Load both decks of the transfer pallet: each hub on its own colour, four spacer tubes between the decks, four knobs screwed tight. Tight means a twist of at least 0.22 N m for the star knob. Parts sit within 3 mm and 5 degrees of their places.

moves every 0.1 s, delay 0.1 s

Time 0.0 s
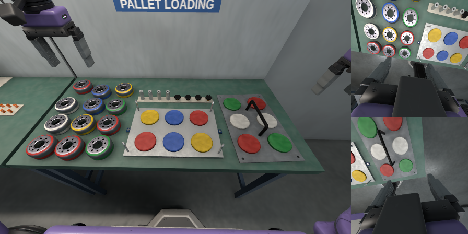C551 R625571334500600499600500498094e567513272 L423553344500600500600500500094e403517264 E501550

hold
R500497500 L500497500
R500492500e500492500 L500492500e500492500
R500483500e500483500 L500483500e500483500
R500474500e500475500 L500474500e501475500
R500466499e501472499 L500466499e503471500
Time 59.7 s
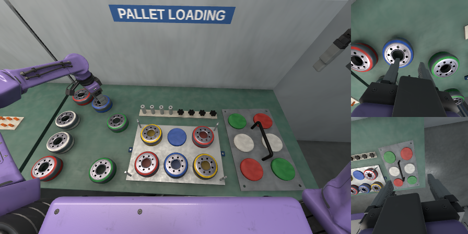C558 R623569338500600500600500500094e566510275 L399643368501600500578499437052e390557289 E500557

hold
hold
hold
hold
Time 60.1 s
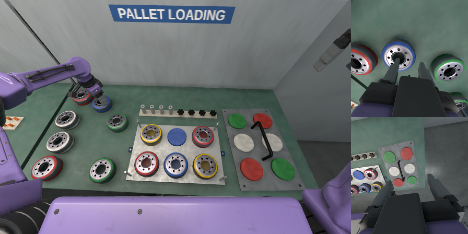C558 R623569339500600500600500500094e566510275 L398646368500600500578500437052e390559290 E500557

L500507500
L500513501
L500520501
L501523502
L501524502
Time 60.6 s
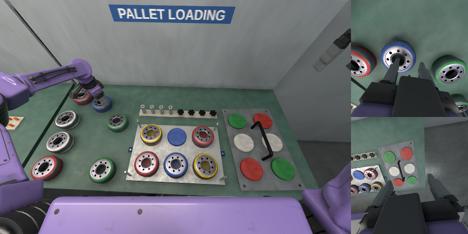C558 R623569339500600500600500500094e566510275 L398649369500600500578500437052e391560291 E500557

L500523502
L500518501
L499513500
L500507500
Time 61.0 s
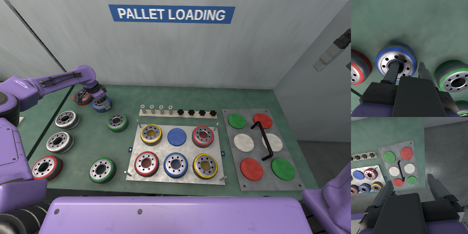C558 R623569338500600500600500500094e566510275 L399657369500600500578500437052e393564293 E500557

hold
L500501500
L500500500500500500476
hold
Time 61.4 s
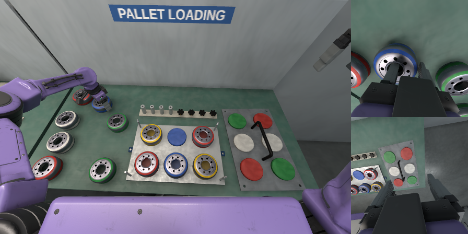C558 R623569339500600500600500500094e566510275 L398658369500600500578500437052e393565294 E500557

hold
hold
L500499500
L499491500
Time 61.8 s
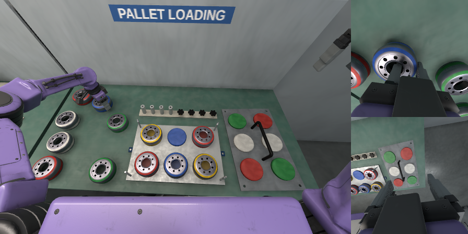C558 R623569338500600499600500500094e566510275 L399658369501600500577499437040e393565293 E500557

L499481500
L499468500
L500462498
L501463498
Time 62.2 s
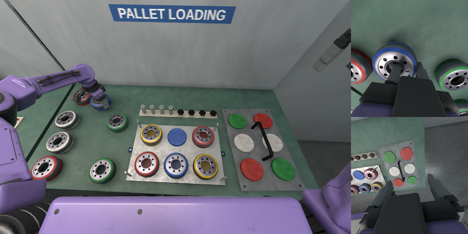C558 R623569338500600499600500500094e567510274 L398653369501600500578499437040e393562292 E500557

L502471498e494489493
L501482499
hold
hold
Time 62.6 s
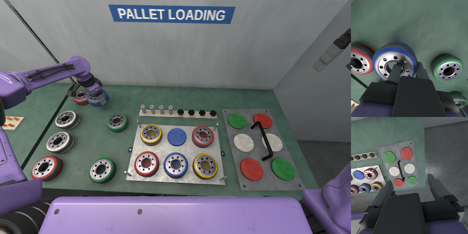C558 R623569338500600499600500500094e566510275 L398645368501600500577500437040e391558290 E500557

hold
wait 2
L501498500501500501500
L501493500
L502484499
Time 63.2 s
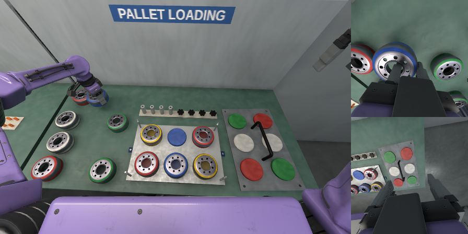C558 R623569338500600499600500500094e566510275 L398645368501600500578499437040e391558290 E500557

L508473496
L517467489500501501500
L532467482500502501500
L545471475500503500500
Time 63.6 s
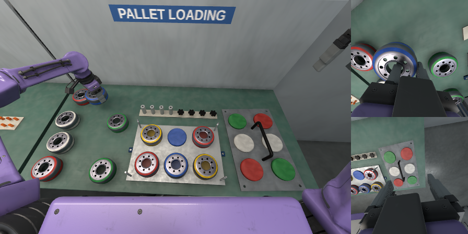C558 R623569338500600499600500500094e566510275 L401639367500600500578500437040e390554288 E500557

L556478470500503500500e498479489
L561485467500503500500
L564491467500503500500
L563493469500503500500
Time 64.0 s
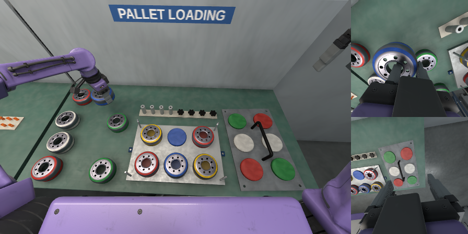C558 R623569338500600499600500500094e566510275 L416631359500600500576500435040e389547284 E500557

L563495469500503500500e513484504
L562496468500503500500
L564496466500503500500
L566496466500503500500
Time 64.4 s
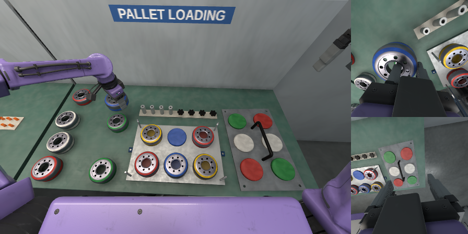C558 R623569338500600499600500500094e566510275 L436630349500600500574500432040e393542285 E500557

L567495466500504500500e529484512
L567495465e531485512
L565494466500503500500
L564494467501503500500
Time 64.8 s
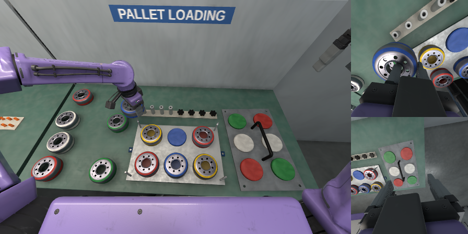C558 R623569338500600499600500500094e566510275 L458629339500600500571500430040e401536288 E500557

L563496468501504500500
L565498468e545490513
L565503468500503500500
L563509468500503500500
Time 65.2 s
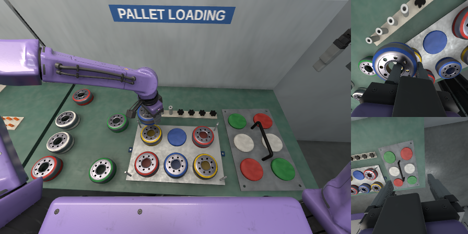C558 R623569338500600499600500500094e566510275 L478628328500600501569501427040e415531292 E500557

L558517470500503500500
L553526472500503500500e550510514
L543534477e545516514
L531541484
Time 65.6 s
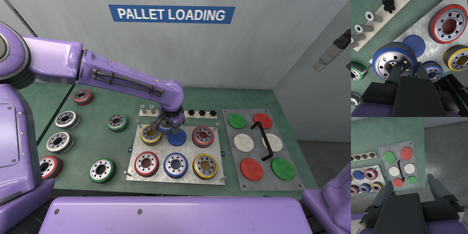C558 R622569338500600500600500500094e566510275 L498633319500600500566500425040e431532297 E500557

L519542491
L509538496
L503531499
L500523500
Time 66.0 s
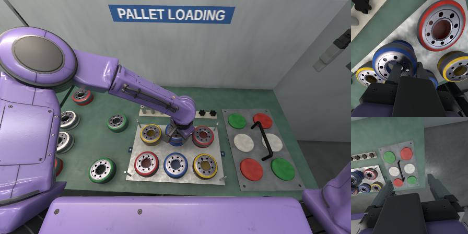C558 R622569338500600499600500500094e566510275 L506647315500600500566500424040e442539301 E500557

L499517500
L499513500
L500509500
hold
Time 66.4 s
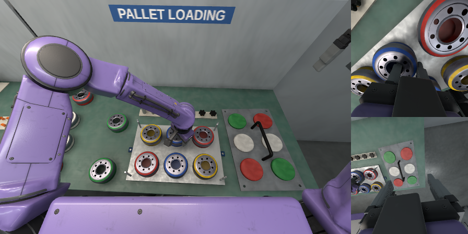C558 R622569338500600500600500500094e566510275 L506654315500600500566500425040e445542302 E500557

hold
hold
hold
R492505502 L500504499500500500514
R480510503 L500504499501500500512
